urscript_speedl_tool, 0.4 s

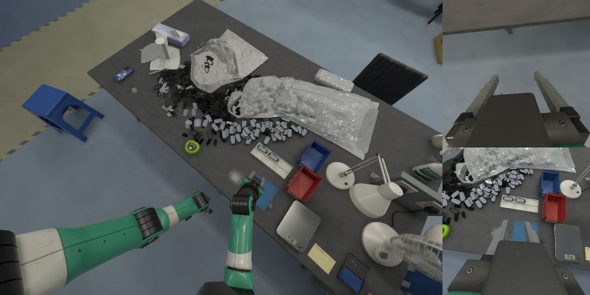R 158 734 150, 38 77 51, 80 0 -60, 36. L -87 938 44, 0 100 0, 76 0 -65, 80. Base. Camera 1800, 0 93 36, 100 0 0

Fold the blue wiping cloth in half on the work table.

speedl(in_tool([-0.061, -0.001, 0.076, 0.00, 0.00, 0.00]), a=5) # right
rq_move(140) # right
speedl(in_tool([-0.001, -0.001, 0.096, 0.00, 0.00, 0.00]), a=5) # left
rq_move(0) # left
set_base([0.000, 0.000, 0.000])
